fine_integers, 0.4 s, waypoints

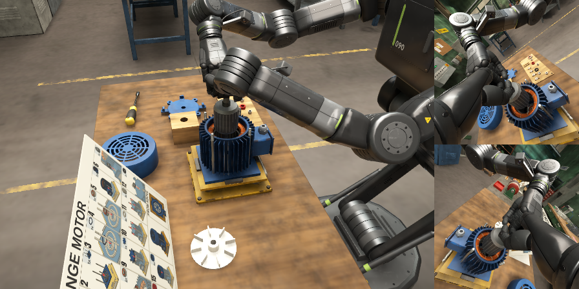R 571 -33 266, -3 22 -98, 3 98 21, 0, tips 35 64 102, 21 40 61, 7 42 68, -10 37 59, -22 37 54. L 570 16 261, -3 -24 -97, -2 97 -24, 0, tips 35 -65 102, 21 -42 63, 5 -39 62, -10 -38 59, -22 -37 54. Base. Camera 729 691 702, -14 -76 -64, -98 20 -1
57128,-3263,26611,-339,-30921,-3359,0,3459,6432,10229,2118,4041,6085,669,4221,6769,-958,3711,5884,-2180,3750,5432,56952,1590,26066,187,-30848,3800,0,3469,-6474,10191,2059,-4196,6336,454,-3945,6239,-998,-3782,5872,-2226,-3715,5420,0,0,0

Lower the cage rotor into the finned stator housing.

56316,-1837,28381,-7,-31024,-3048,0,3489,6623,10195,2126,4166,6328,578,4663,7280,-960,3718,5884,-2127,3782,5448,56472,423,28026,-14,-30973,3443,0,3418,-6595,10213,2220,-4449,6778,389,-4184,6665,-981,-3794,5848,-2197,-3719,5454,-1,-19,2
